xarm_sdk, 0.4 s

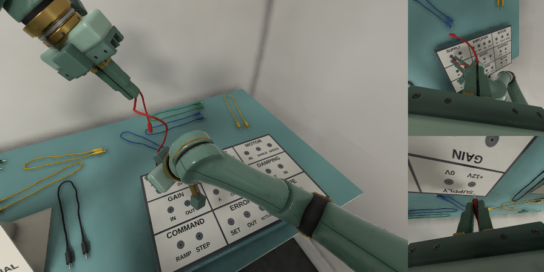R 477 73 118, 43 44 -79, -72 70 0, 10. L 517 93 340, 10 -47 -88, -22 -87 45, 2. Base. Head -7 45. Camera 200 -10 525, 70 -9 -71, -12 -99 0
right.set_servo_cartesian([476.7, 73.0, 118.5, 179.7, 38.2, -134.5])
right.set_gripper_position(80)
left.set_servo_cartesian([517.5, 93.3, 339.8, 153.0, -10.7, -8.5])
left.set_gripper_position(17)
base.move(0.0, 0.0, 0.0)
head.move(-7.0, 45.4)

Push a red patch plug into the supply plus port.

right.set_servo_cartesian([477.1, 72.6, 111.2, 179.7, 38.3, -134.5])
right.set_gripper_position(0)
left.set_servo_cartesian([520.1, 93.3, 330.4, 154.3, -11.4, -16.7])
left.set_gripper_position(0)
base.move(0.1, -0.1, 0.0)
